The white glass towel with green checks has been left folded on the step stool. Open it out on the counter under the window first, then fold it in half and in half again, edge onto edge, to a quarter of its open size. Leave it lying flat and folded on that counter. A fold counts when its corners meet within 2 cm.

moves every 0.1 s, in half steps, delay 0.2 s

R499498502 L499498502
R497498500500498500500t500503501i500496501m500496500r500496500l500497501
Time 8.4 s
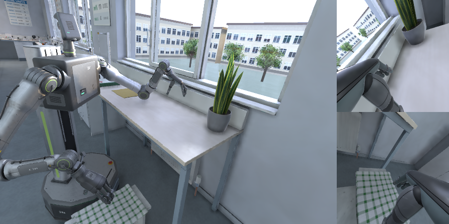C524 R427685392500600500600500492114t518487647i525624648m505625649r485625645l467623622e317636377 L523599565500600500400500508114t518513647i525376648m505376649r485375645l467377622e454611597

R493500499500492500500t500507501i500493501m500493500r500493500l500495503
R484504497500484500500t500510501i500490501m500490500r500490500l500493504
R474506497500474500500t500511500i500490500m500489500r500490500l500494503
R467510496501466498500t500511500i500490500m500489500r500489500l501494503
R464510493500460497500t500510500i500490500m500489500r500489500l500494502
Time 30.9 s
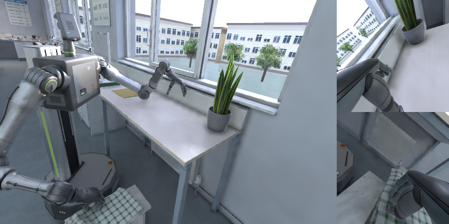C524 R414714396502600501574498568022t517536648i525576649m505576649r485577645l467579630e316640383 L523599565500600500400500508114t518513647i525376648m505375649r485375645l467377622e454611596

hold
Rt501499500
hold
hold
R499500502
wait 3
Rt500499500
Rt501500500m500498500r500498500l500498500
Rt500504500i500496500m500495500r500495500l500494500
Rm500494499r500495500
Rt500504500i500496500m500494499r500494500l501494500
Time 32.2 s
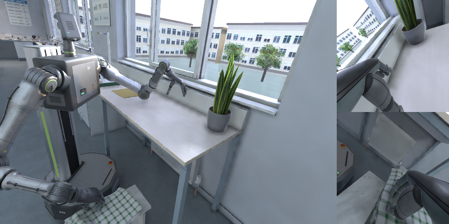C524 R414715396502600501574498568022t518536648i525575649m505575649r485576645l467578630e316640383 L523599565500600500400500508114t518513647i525376648m505376649r485375645l467377622e454611596

Rt500505500i500495500m500495500r500494500l501494500
Ri500495500m500496500r500494500l500494500
Rt500505500i500495500m500496500r500494500l500494500
Rt500505500i500494500m500495500r500494500l500494500
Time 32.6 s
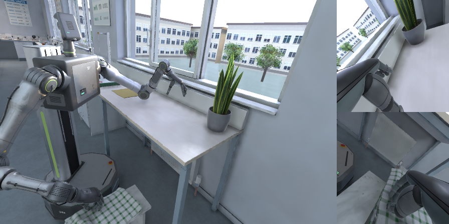C524 R414715396501600501574498568011t518540648i525570649m505568649r485569645l467570630e316640383 L523599565500600500400500508114t518513647i525376648m505376649r485375645l467377622e454611596

Rt500506500i500494500m500495500r500494500l500494500
Rt500506499i500493499m500495500r500494500l500495499
Rt500507500i500492499m500495500r500495500
Rt500507499i500492498m500495500
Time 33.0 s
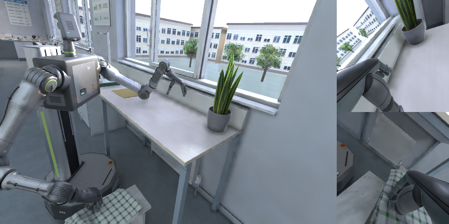C524 R414714396502600501574498568002t517544649i525566650m505562649r485561645l467562630e316640383 L523599565500600500400500508114t518513647i525376648m505376649r485375645l467377622e454611596

Rt500506500i500494499
Rt501508498i500497499m500498499
Rt503522492i499490496m500495497
Rt505536483i497481492m501491495
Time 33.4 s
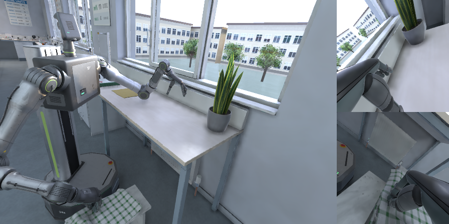C524 R414715396502600501574498568000t517548649i525560649m505558650r485557645l467560629e316640383 L523599565500600500400500508114t518513647i525376648m505376649r485375645l467377622e454611596

Rt506541478i497476489m501489494
hold
Ri494480490
Ri496479489m503489494
